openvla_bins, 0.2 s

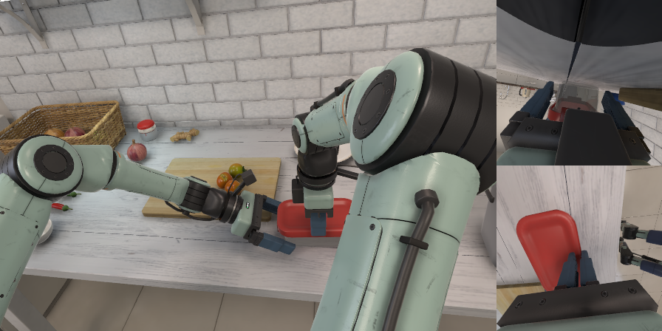R 140 121 679, 14 79 60, -10 61 -79, 11. L 88 141 755, 92 36 16, 10 -61 79, 94. Camera 594, -14 -79 -59

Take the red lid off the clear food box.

128 128 128 128 128 128 1 128 128 128 128 128 128 255
